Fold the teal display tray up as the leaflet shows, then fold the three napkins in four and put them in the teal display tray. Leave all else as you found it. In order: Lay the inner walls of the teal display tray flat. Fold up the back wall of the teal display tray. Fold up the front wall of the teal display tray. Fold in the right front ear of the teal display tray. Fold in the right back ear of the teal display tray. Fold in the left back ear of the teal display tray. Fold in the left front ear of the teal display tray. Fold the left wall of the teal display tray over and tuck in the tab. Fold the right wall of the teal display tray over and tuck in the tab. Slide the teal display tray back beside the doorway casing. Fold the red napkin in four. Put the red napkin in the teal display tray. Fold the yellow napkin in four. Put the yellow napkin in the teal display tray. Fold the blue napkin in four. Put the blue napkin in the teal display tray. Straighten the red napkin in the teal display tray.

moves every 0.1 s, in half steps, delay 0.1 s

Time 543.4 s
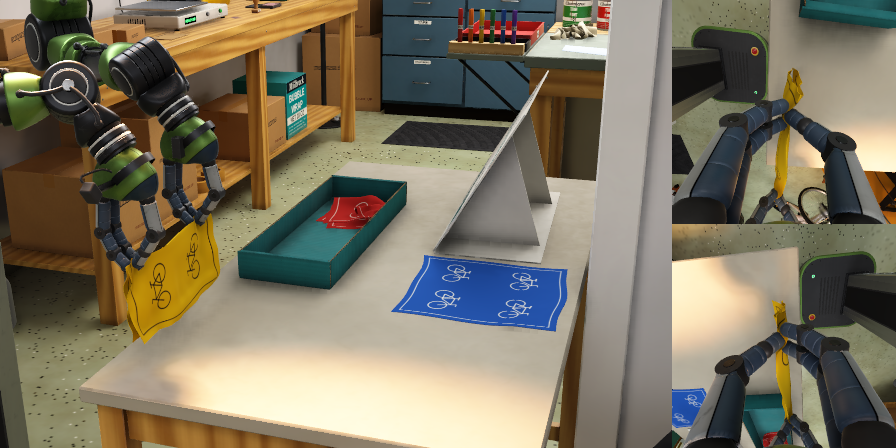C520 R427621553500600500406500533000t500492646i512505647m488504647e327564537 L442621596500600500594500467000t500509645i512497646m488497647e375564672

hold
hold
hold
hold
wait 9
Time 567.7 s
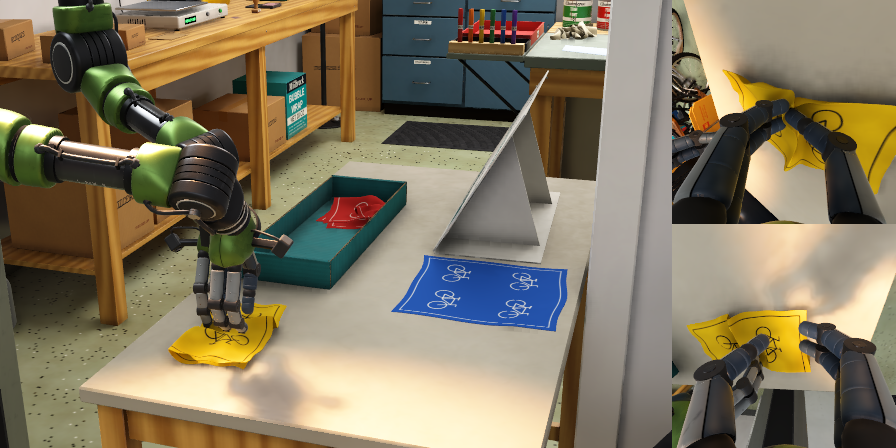C520 R464641551502600507471508405032t500475645i512524646m488524647e374567542 L451652570496584446525553581000t500510645i512497646m488496647e394569646

R510508543493500503500
R510508543493500503500
R510506543492500501500
R508508543492500501500
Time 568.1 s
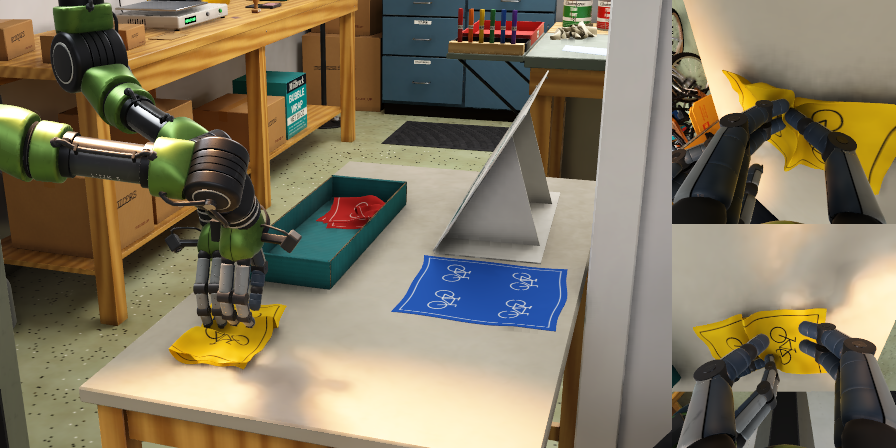C520 R466643558500600503471503404032t500475645i512524646m488524647e377566543 L452652570496584446525553581000t500510645i512497646m488496647e394569646

R508506541494500501500
R505504529496500501500
hold
hold
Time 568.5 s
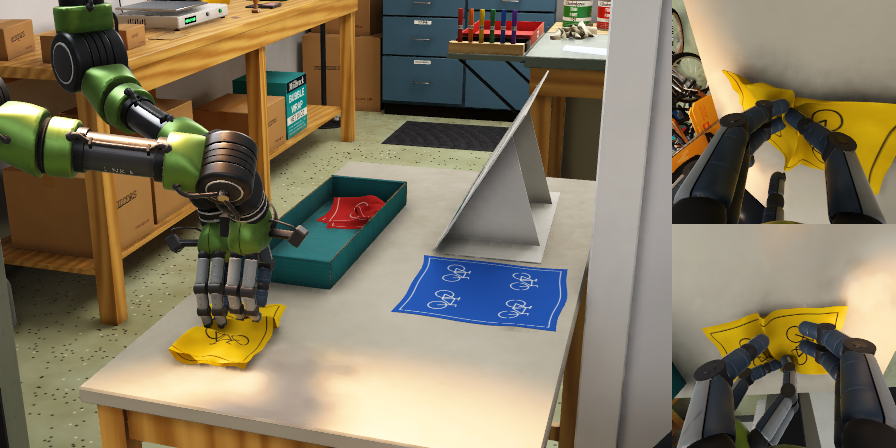C520 R467644564500600499471499404032t500475645i512524646m488524647e379566545 L452652570496584446525553581000t500510645i512497646m488496647e394569646

hold
hold
hold
R500502502500498500500t500503500i500497500m500497500
R501506506500496500500t500503499i500498499m500497499
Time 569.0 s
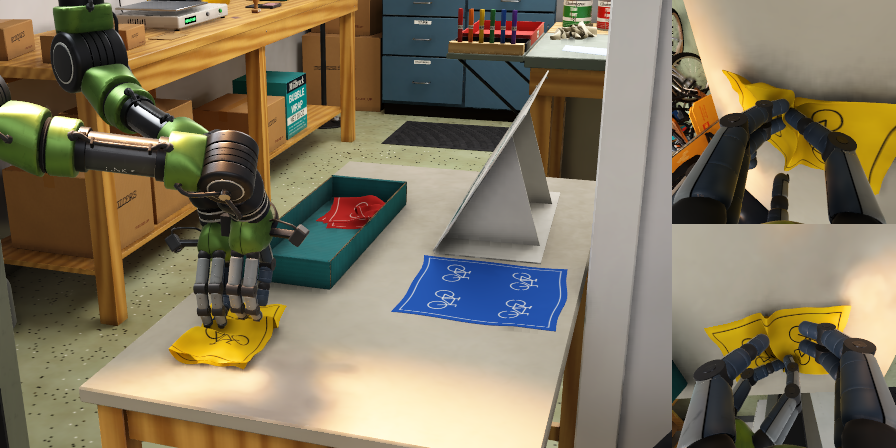C520 R467644564500600499471499404031t500475645i512524646m488524647e379566545 L452652570496584446525553581000t500510645i512497646m488496647e394569646

R503514514500490500500t500502500i500497500m500497500
R501522518500488500500t500503499i500497499m500496499
R501528516500488500500t500500501i500499501m500499501
R502530510t500504499i500498499m500497499
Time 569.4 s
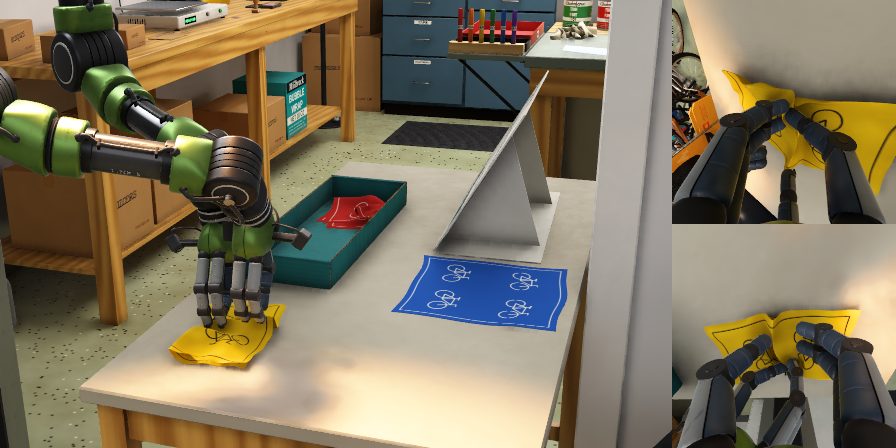C520 R468648567500600499477499403025t500479645i512521646m488520646e382565546 L452652570496584446525553581000t500510645i512497646m488496647e394569646

R501532504t500499501i500500501m500501500
R500532500
R498526500
R498520500
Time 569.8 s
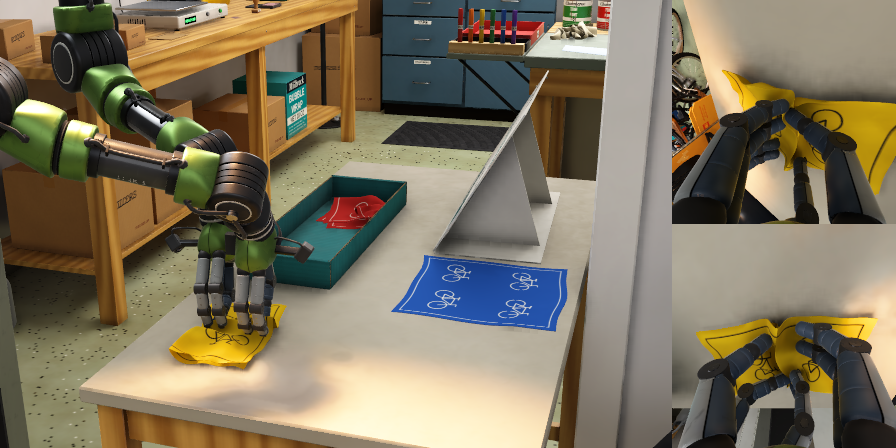C520 R468653567500600499478499402026t500478646i512521647m488520646e385564546 L452652570496584446525553581000t500510645i512497646m488496647e394569646

hold
hold
R498502500
hold
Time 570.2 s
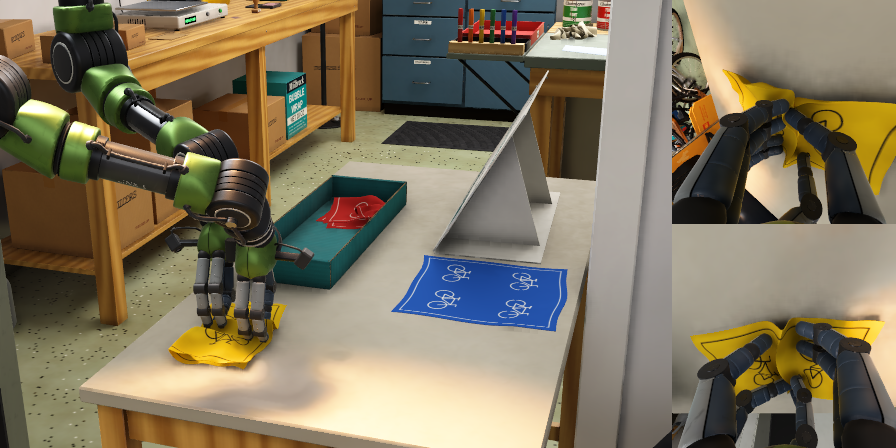C520 R468654567500600499478499402025t500478645i512521647m488521646e385564546 L452652570496584446525553581000t500510645i512497646m488496647e394569646

hold
Rt500505500i500494500m500496500
R500500500
Rm500496500
R498498500t500505500i500494499m500496500
Rt500505500i500494500m500496500
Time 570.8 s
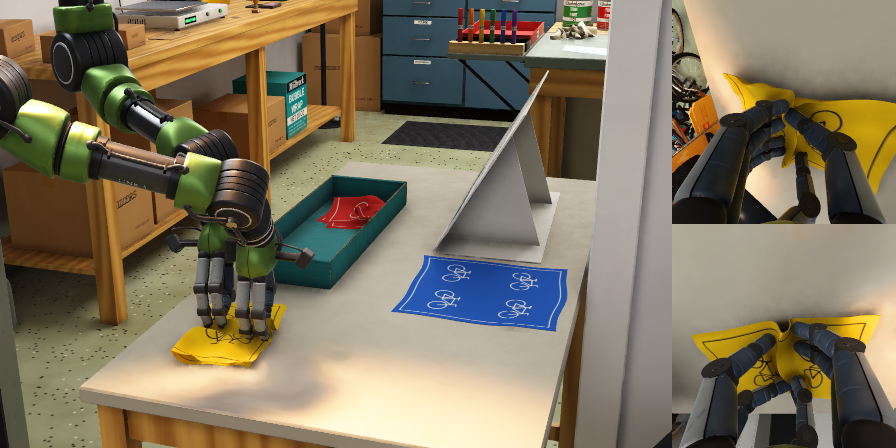C520 R468654567500600499478499402017t500482645i512516647m488517646e385563546 L452652570496584446525553581000t500510645i512497646m488496647e394569646

Rm500496500
Rt500505500i500495500m500496500
Rt500505500i500494500m500496500
Rt500505500i500494500m500496500
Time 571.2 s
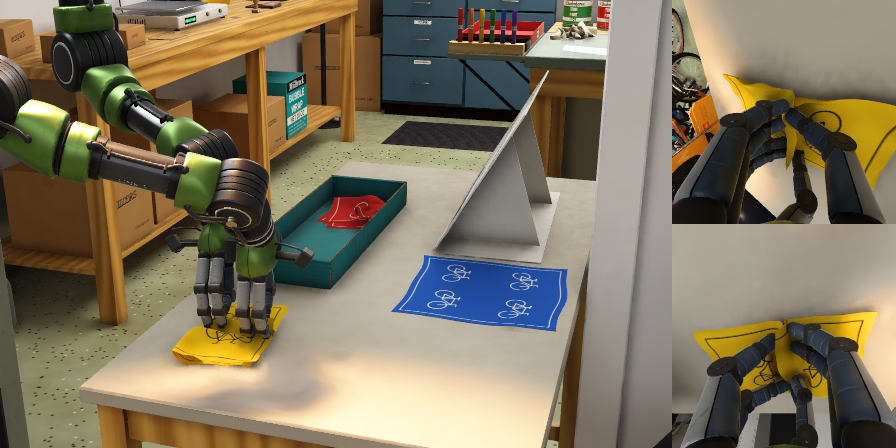C520 R468654567500600499478499402007t500487645i512511647m488513646e385564546 L452652570496584446525553581000t500510645i512497646m488496647e394569646

Rt500505500i500494500m500496500
Rt500505500i500494499m500495500
Rt500506500i500493499m500495500
Rt500502499m500494500
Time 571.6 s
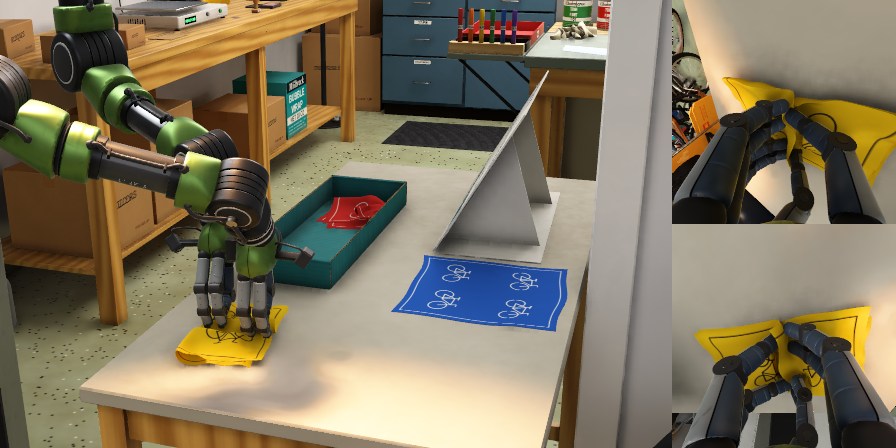C520 R468654567500600499478499402001t500490647i512507648m488510647e385564546 L452652570496584446525553581000t500510645i512497646m488496647e394569646

Ri500496498m500493499
Rm500492499
Rt500506498i500494498m500496498
Rt500509497i500492497m500495497
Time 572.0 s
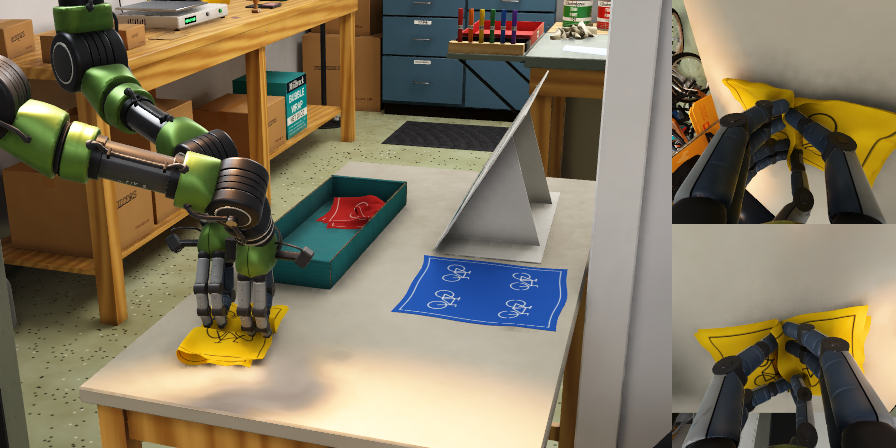C520 R468654567500600499478499402000t500489647i512506648m488507648e385564546 L452652570496584446525553581000t500510645i512497646m488496647e394569646

Rt500512495i500489496m500492496
Rt500512495
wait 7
R498490500 L498488502
R496478499 L498478502500498500500
R496468499 L498470502
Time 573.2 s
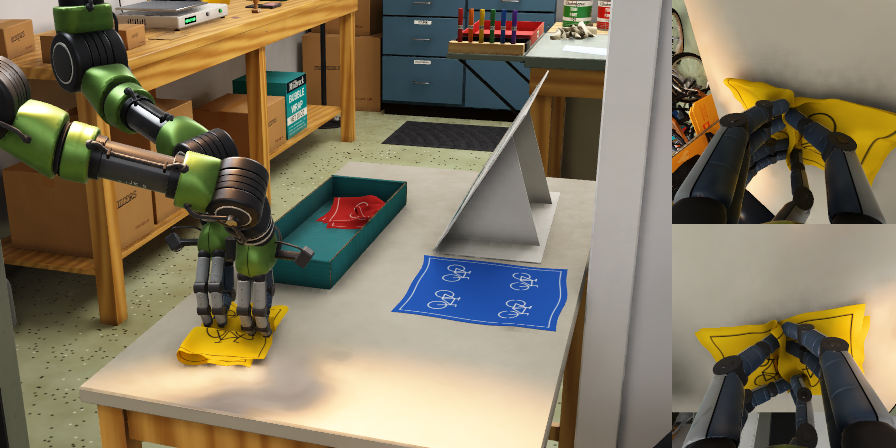C520 R468653567500600499478499402000t500490647i512506648m488507648e384564546 L452651570496584446525553581000t500510645i512497646m488496647e393569647

R496464499 L498466502
R498460500 L498462502
R498458500 L498458502
R498454500500502500500 L498454502500498498500
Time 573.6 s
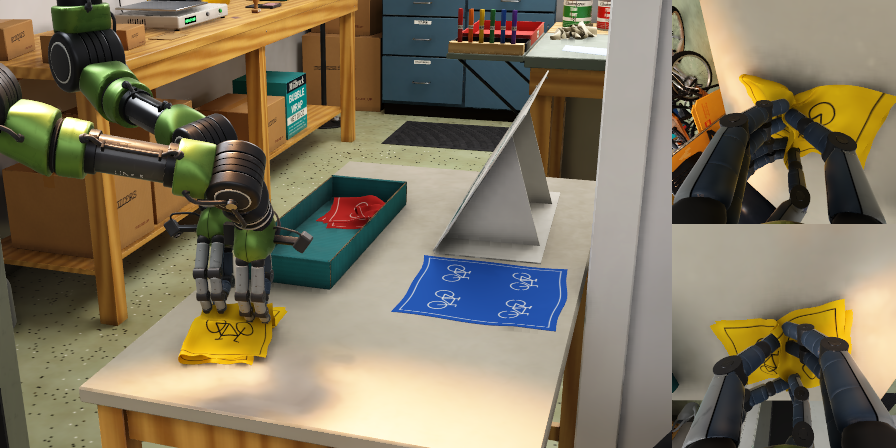C520 R468646567500600499478499402000t500490647i512506648m488507648e381565546 L452644571497584446524553581000t500510645i512497646m488496647e392569648

R498454498 L498452502
R498452498502504500500 L498452502
R496450499 L498452502
R496452499502504500500 L498452502
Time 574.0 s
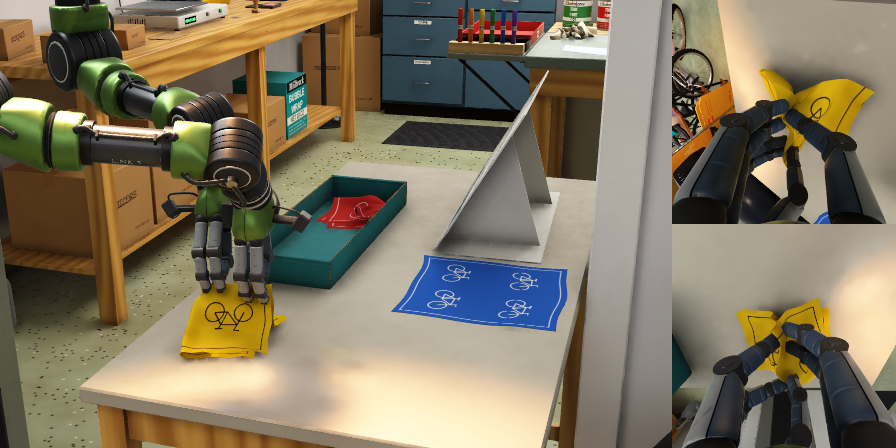C520 R468639567500600499477499403000t500490647i512506648m488507648e379565546 L452637571498584446524553581000t500510645i512497646m488496647e391569649

R498452498 L498452502500500498500
R498456500500504500500 L497454505
R498458502500506500500 L497458507500502500500
R496460503500508500500 L497460507500504500500
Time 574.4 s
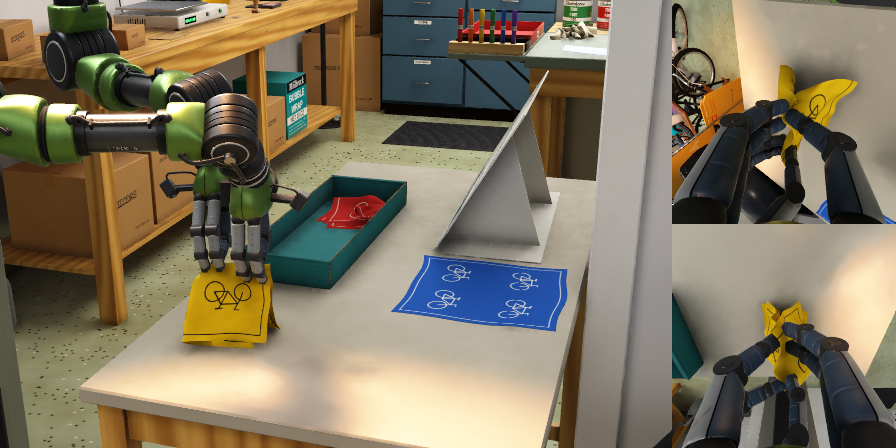C520 R467630567500600500474500403000t500490647i512506648m488507648e377566545 L452629572498584446524553581000t500510645i512497646m488496647e389569651

R496462503500508500500 L499460506
R496460503500506500500 L497460507500504500500
R496460503500506500500 L497460507500504500500
R496458503500506500500 L497460507500506500500
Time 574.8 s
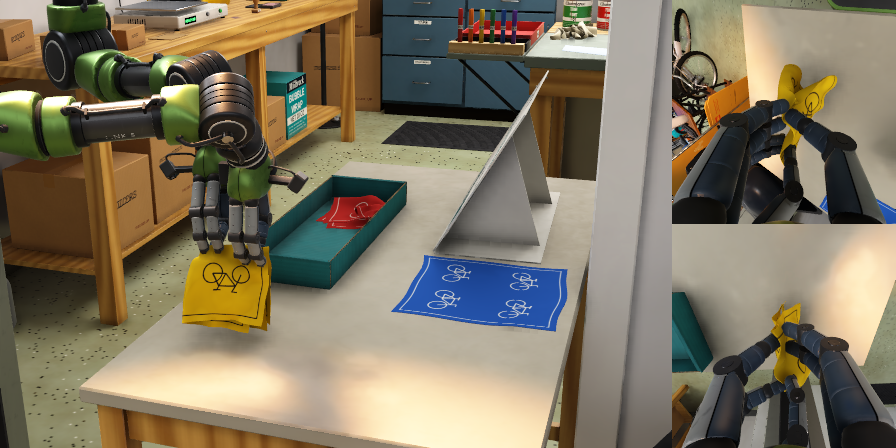C520 R467624567500600500470500405000t500490647i512506648m488507648e375566545 L451622573497584446526553581000t500510645i512497646m488496647e389568651

R496460503500506500500 L497462507
R496472503 L497472505
hold
R498496500500502500500
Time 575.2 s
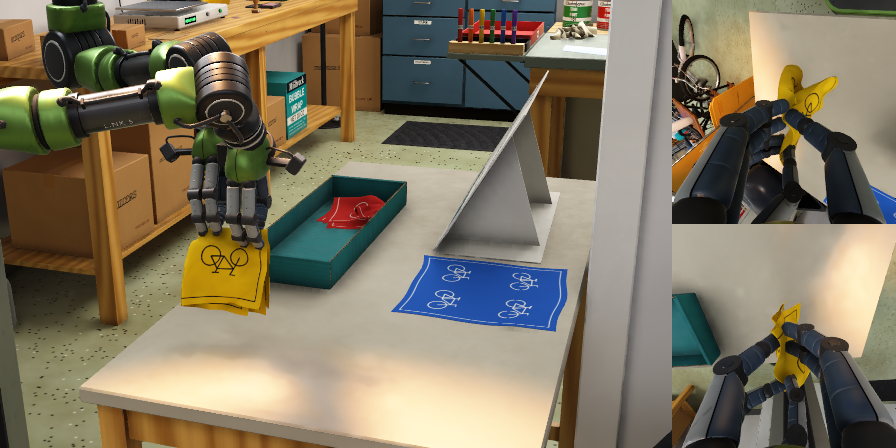C520 R467619567500600500468500405000t500490647i512506648m488507648e375566545 L451617574496584446528553580000t500510645i512497646m488496647e389568651

hold
hold
R498498500
hold
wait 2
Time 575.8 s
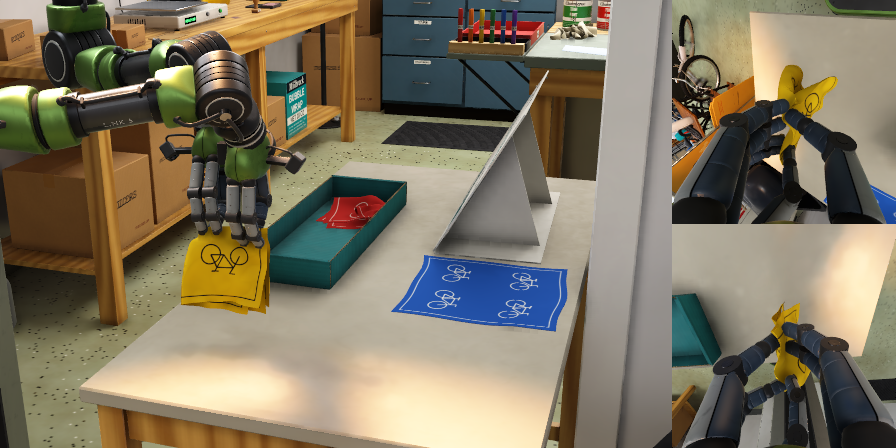C520 R467619568500600500467500406000t500490647i512506648m488507648e375566545 L451617574496584446528553580000t500510645i512497646m488496647e389568651

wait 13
B500507500
B501520500
B501535500
B501546500
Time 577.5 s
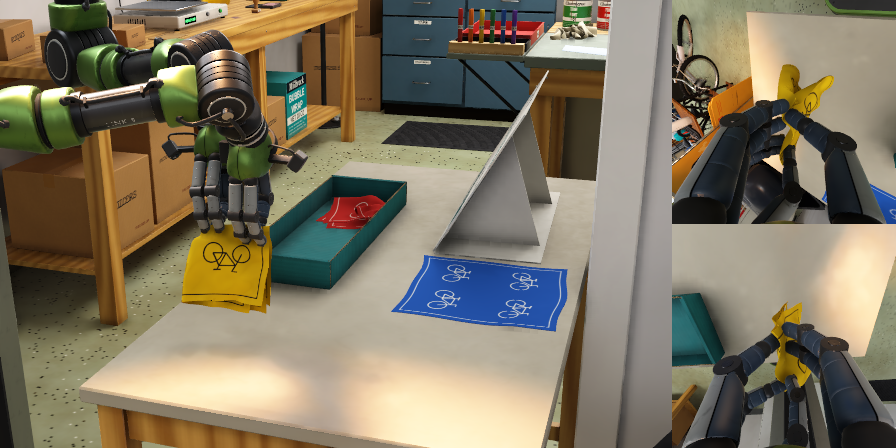C520 R468618571501600501467501406000t500490647i512506648m488507648e376566549 L453617577496585447528552581000t500510645i512497646m488496647e390568655

B501554500
B502556500
B502551500
B501542500
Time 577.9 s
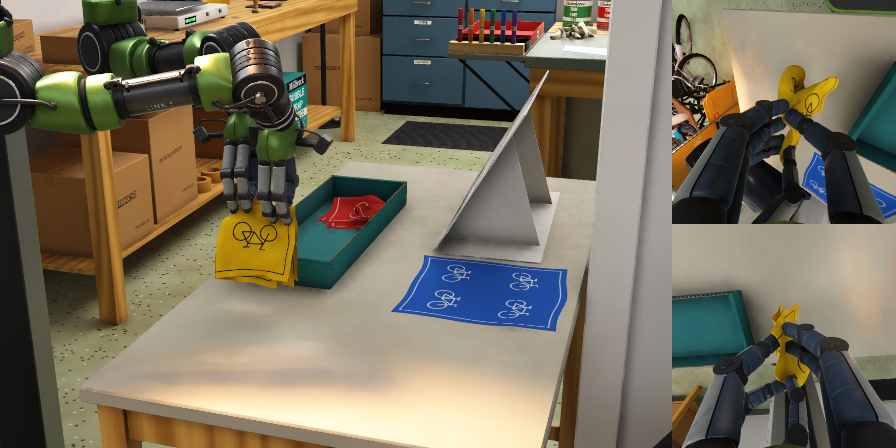C520 R478618597500600500467500406000t500490647i512506648m488507648e385566573 L462617603496584446528553580000t500510645i512497646m488496647e399568679

B500529500
B500514500
L494498491
hold
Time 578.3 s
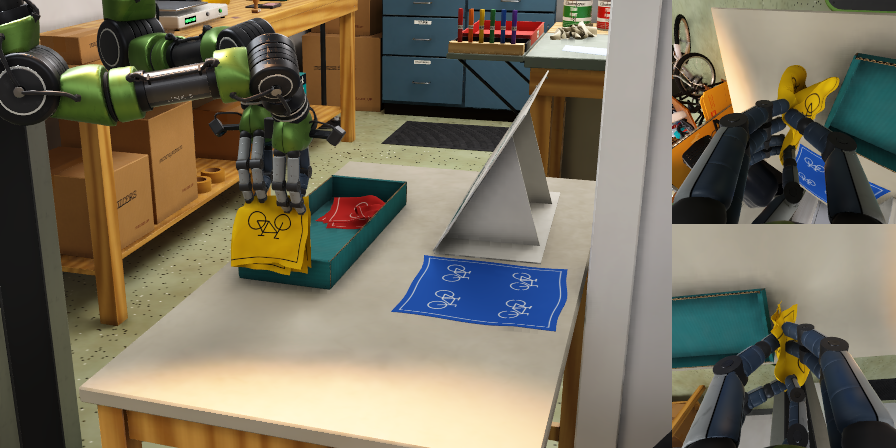C520 R481618603500600500467500406000t500490647i512506648m488507648e388567581 L465617610496584446528553580000t500510645i512497646m488496647e402568687

hold
hold
hold
hold
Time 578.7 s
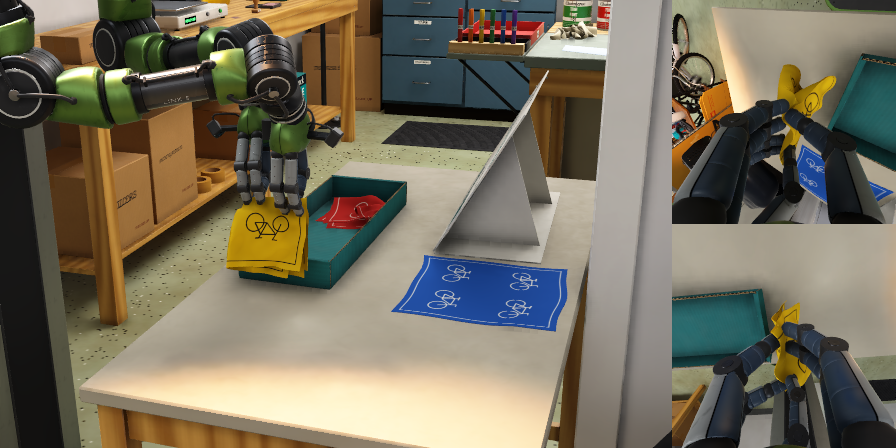C520 R480619602500600500467500406000t500490647i512506648m488507648e388566580 L465617608496584446528553580000t500510645i512497646m488496647e402568686

hold
hold
hold
hold
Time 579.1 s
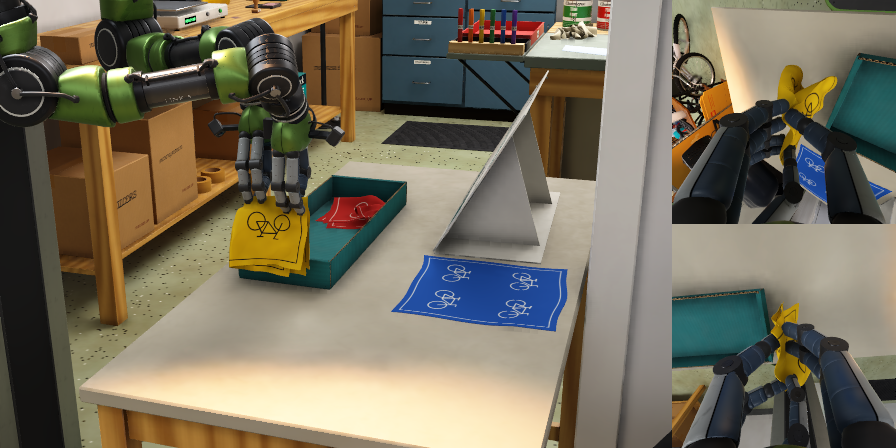C520 R480618603500600500467500406000t500490647i512506648m488507648e388566580 L465617609496584446528553580000t500510645i512497646m488496647e402568686

hold
hold
hold
hold
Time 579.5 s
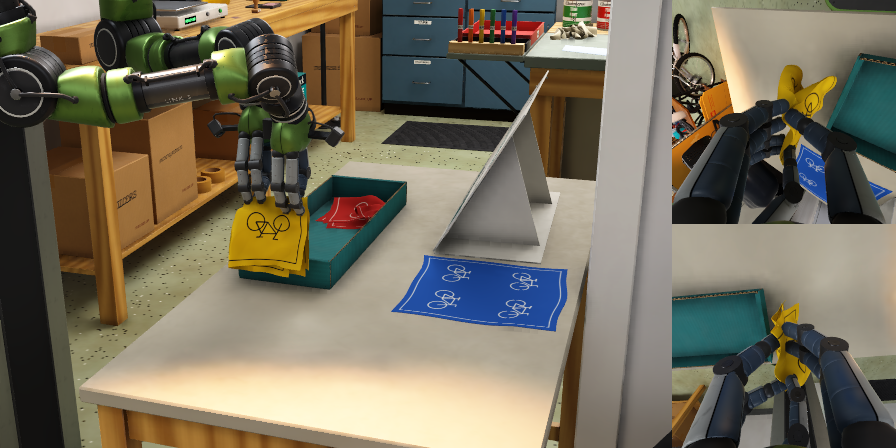C520 R480619602500600500467500406000t500490647i512506648m488507648e388566580 L465617609496584446528553580000t500510645i512497646m488496647e402568686

hold
hold
hold
hold
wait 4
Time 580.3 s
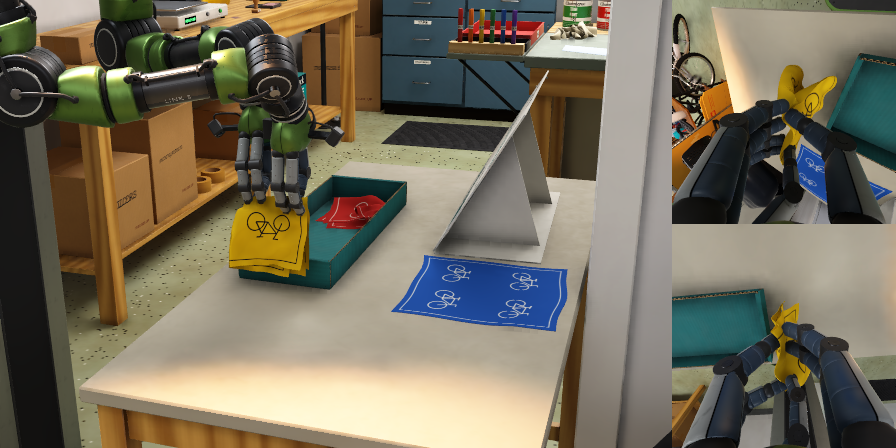C520 R480619603500600500467500406000t500490647i512506648m488507648e388566580 L465617609496584446528553580000t500510645i512497646m488496647e402568686

hold
hold
hold
hold
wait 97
